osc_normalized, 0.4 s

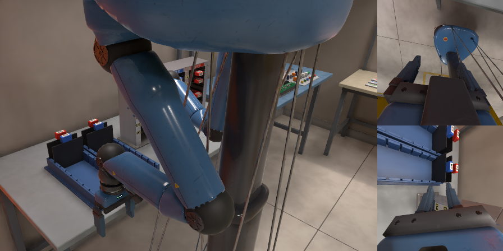R 545 -190 224, 57 45 -69, 70 18 69, 31. L 151 216 124, 0 0 -100, 0 -100 0, 94. Base. Camera -419 608 792, 56 -69 -45, -76 -65 5

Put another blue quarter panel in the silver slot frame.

[0.210, 0.316, -0.048, -0.135, 0.398, -0.142, 0.35, 0.000, 0.000, 0.000, 0.000, 0.000, 0.000, -1.00, 0.000, 0.000, 0.000]
